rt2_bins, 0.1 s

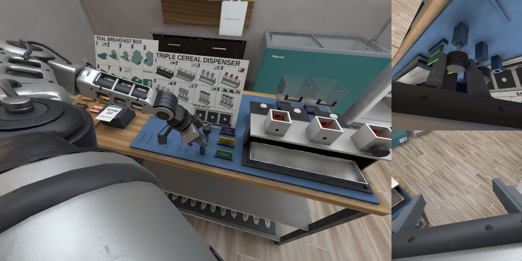R 414 -356 462, 77 -36 -53, -18 -92 36, 110. L 366 290 94, 47 -26 -85, 48 88 0, 33. Base. Head 45 46. Camera 97 57 512, 49 49 -72, 71 -71 0

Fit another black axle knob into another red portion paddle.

0 128 128 128 128 128 128 0 128 128 134 128 128 128 203 128 128 128 128 128
